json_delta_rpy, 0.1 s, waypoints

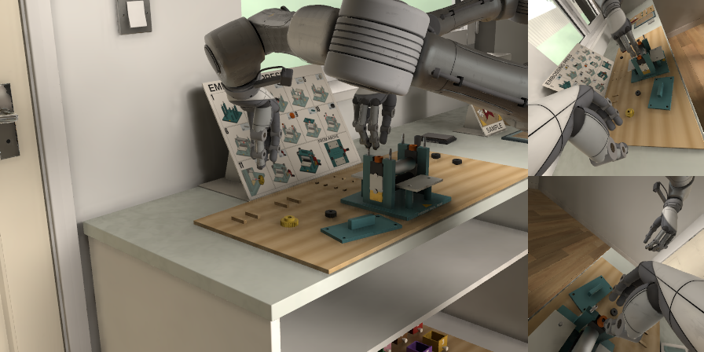R 557 80 928, -3 1 -100, -9 100 2, 30, tips 15 28 134, 25 74 136, 7 74 135, -11 44 71. L 567 402 958, 0 0 -100, -50 87 0, 29, tips 15 -28 134, 25 -74 135, 7 -74 135, -12 -74 131. Base. Camera -282 1229 1281, 69 -67 -29, -70 -71 -3

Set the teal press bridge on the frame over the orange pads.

{"right": {"position": {"x": -5.9, "y": 15.6, "z": -3.0}, "rotation": {"roll": -0.1, "pitch": 0.1, "yaw": 9.0}, "grip": 0.30, "thumb": {"thumb_x": -0.7, "thumb_y": -0.9, "thumb_z": 0.0}, "index": {"index_x": -0.2, "index_y": 0.7, "index_z": 0.0}, "middle": {"middle_x": 0.0, "middle_y": 0.9, "middle_z": 0.0}, "ring": {"ring_x": 0.0, "ring_y": 0.0, "ring_z": 0.1}}, "left": {"position": {"x": 0.3, "y": 0.4, "z": -0.1}, "rotation": {"roll": 0.1, "pitch": 0.0, "yaw": -0.4}, "thumb": {"thumb_x": 0.0, "thumb_y": -0.8, "thumb_z": -0.4}, "index": {"index_x": 0.0, "index_y": -0.6, "index_z": 0.1}, "middle": {"middle_x": 0.0, "middle_y": -0.7, "middle_z": -0.1}, "ring": {"ring_x": 0.0, "ring_y": 0.1, "ring_z": 0.0}}, "base": {"forward": 0.0, "left": -0.1, "turn_left": 0.0}}
